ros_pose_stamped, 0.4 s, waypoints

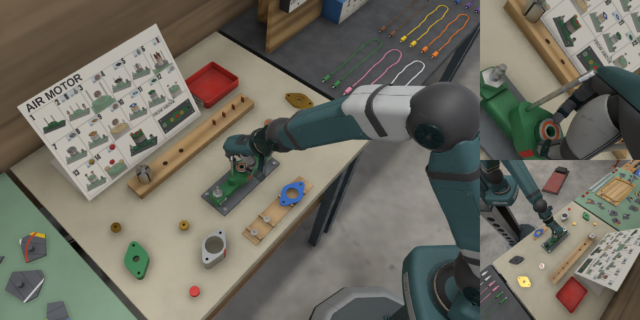R 494 -377 71, -5 -8 -100, 82 -57 0, 17, tips 15 20 125, 16 59 125, 7 45 63. Base. Camera 514 238 964, -2 -58 -82, -100 3 0
pose: {position: {x: 0.4941, y: -0.3771, z: 0.0711}, orientation: {x: 0.886, y: 0.461, z: -0.040, w: 0.023}}
gripper: {position: 0.0169}
thumb: {thumb_x: 0.0150, thumb_y: 0.0200, thumb_z: 0.1245}
index: {index_x: 0.0156, index_y: 0.0594, index_z: 0.1253}
middle: {middle_x: 0.0068, middle_y: 0.0446, middle_z: 0.0631}
base: {forward: 0.0000, left: 0.0000, turn_left: 0.000}

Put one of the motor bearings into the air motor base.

pose: {position: {x: 0.4961, y: -0.3758, z: 0.0700}, orientation: {x: 0.886, y: 0.462, z: -0.040, w: 0.023}}
gripper: {position: 0.0022}
thumb: {thumb_x: 0.0158, thumb_y: 0.0265, thumb_z: 0.1230}
index: {index_x: 0.0166, index_y: 0.0538, index_z: 0.1233}
middle: {middle_x: 0.0068, middle_y: 0.0441, middle_z: 0.0633}
